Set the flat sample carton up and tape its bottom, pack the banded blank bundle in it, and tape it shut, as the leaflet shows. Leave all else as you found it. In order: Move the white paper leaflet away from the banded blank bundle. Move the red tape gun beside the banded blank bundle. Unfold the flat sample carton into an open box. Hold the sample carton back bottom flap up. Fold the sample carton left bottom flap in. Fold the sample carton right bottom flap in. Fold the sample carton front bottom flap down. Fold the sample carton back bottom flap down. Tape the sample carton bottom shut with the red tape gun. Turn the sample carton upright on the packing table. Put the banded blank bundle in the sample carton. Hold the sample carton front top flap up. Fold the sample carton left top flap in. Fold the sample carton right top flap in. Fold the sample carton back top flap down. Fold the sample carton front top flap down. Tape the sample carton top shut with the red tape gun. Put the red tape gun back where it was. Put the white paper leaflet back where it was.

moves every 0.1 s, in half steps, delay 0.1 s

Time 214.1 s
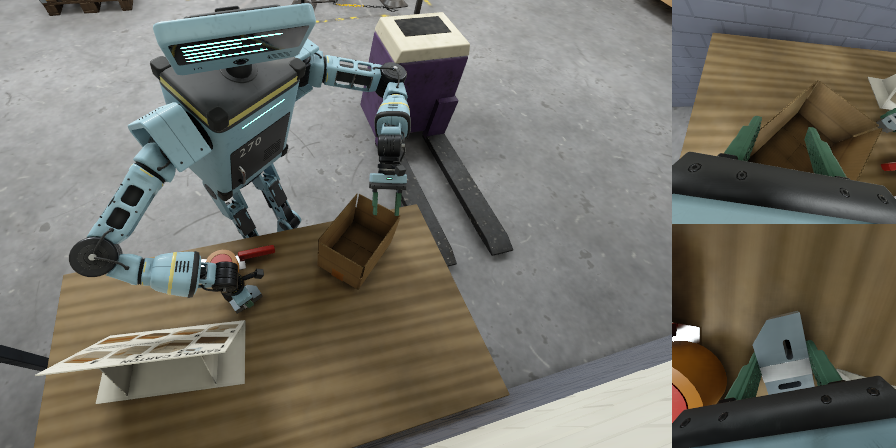C557 R439776350508599506561500420056e365689346 L556717401501566425400500499060e562677519

R501444498
R515428498499508497500
R525430502500516496500
R539442501500526496500
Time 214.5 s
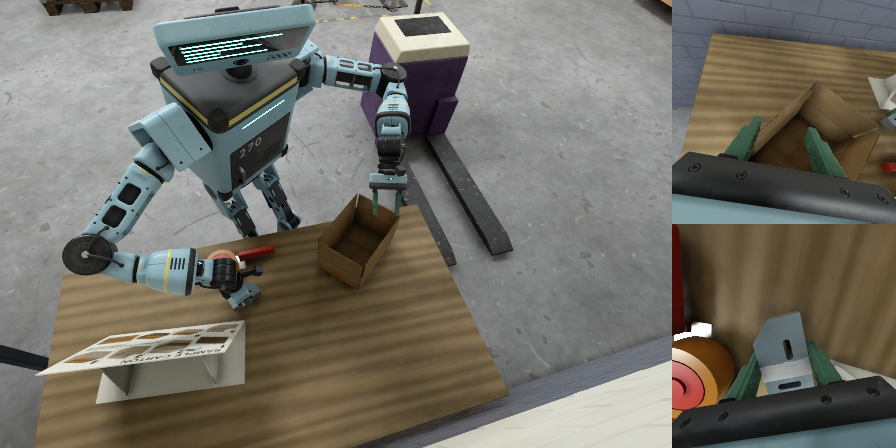C557 R440767350509599506557500418056e364685345 L556717401501566425400500499060e562677519

R552456500503534495500e528504489
R556464505505536496500
R556462502503536495500
R554462504503536495500
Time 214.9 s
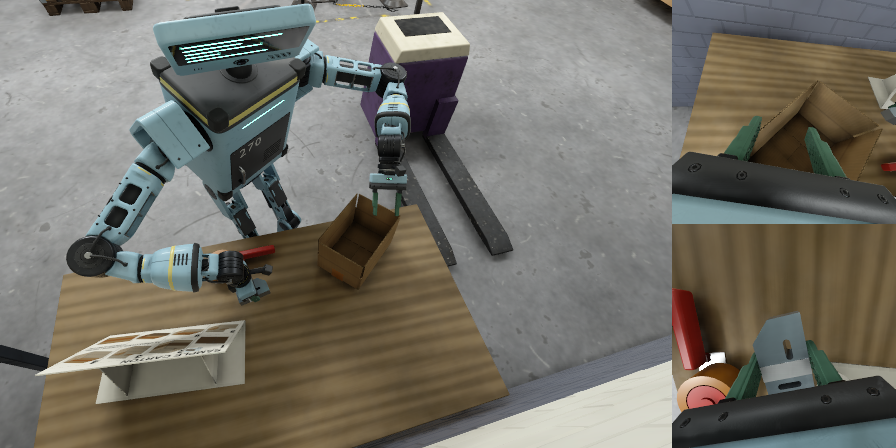C557 R451758350513599506535501406056e370687343 L556717401501567425400500499060e562677519

R553464502503538495500
R556464502503538495500
R554464504503536495500
R554462504503536495500
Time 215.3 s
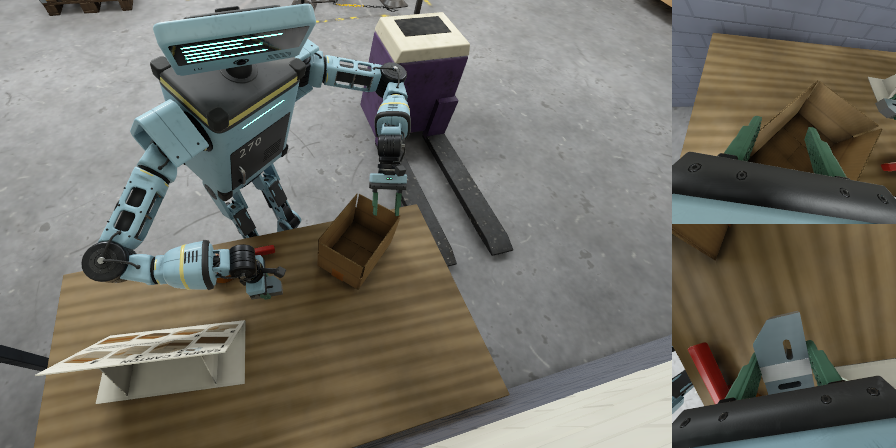C557 R463752351518598504507502400056e378691342 L556717401501566425400500499060e562677519

R553462502503536495500
R554462501503538495500
R553462502503538495500
R554464504503536495500
